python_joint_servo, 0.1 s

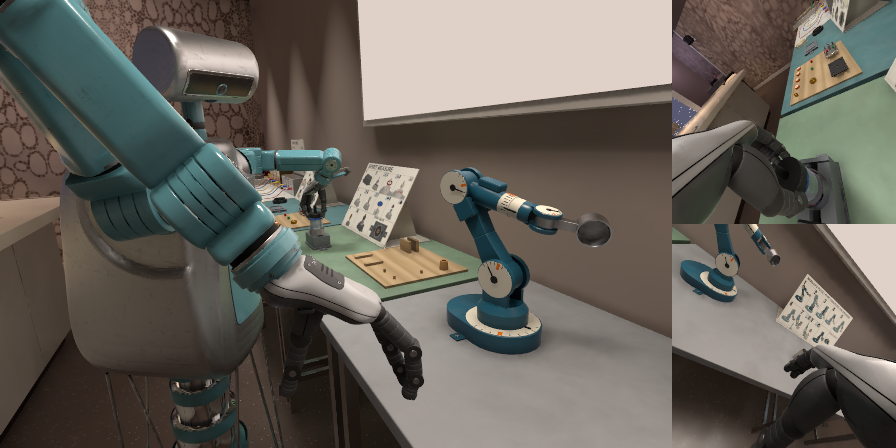R joints 16 147 -44 136 22 1 105, 347 -434 1023, 0 0 -100, 100 0 0, 96, tips 15 -12 123, 21 106 124, 4 106 125. L joints 96 102 -92 101 66 -116 139, 238 647 973, 0 0 -100, 81 -58 0, 46, tips 16 -15 125, 21 -76 126, 4 -76 126. Torso joints 288. Base. Camera 359 -775 1264, -3 97 -23, 100 2 -7
right.servo_j([0.271, 2.565, -0.773, 2.371, 0.376, 0.018, 1.837])
right.gripper.move(0.096)
right.move_thumb(0.015, -0.012, 0.123)
right.move_index(0.021, 0.106, 0.124)
right.move_middle(0.004, 0.106, 0.125)
left.servo_j([1.677, 1.777, -1.604, 1.769, 1.155, -2.017, 2.429])
left.gripper.move(0.046)
left.move_thumb(0.016, -0.015, 0.125)
left.move_index(0.021, -0.076, 0.126)
left.move_middle(0.004, -0.076, 0.126)
torso.move(0.288)
base.move(0.000, 0.000, 0.000)

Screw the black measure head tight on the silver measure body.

left.servo_j([1.673, 1.787, -1.601, 1.787, 1.141, -2.005, 2.402])
left.gripper.move(0.044)
left.move_thumb(0.016, -0.016, 0.125)
left.move_index(0.021, -0.072, 0.125)
left.move_middle(0.004, -0.074, 0.125)
